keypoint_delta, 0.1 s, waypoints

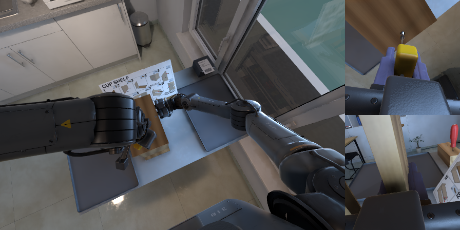R -149 743 259, -93 -1 -37, -37 0 93, 20. L -99 518 89, 0 100 0, 88 0 -48, 26. Base. Camera 963, 0 94 33, 100 0 0

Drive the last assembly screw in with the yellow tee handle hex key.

R499498501495503515509503477 L500504500477501513522501488 B501500500
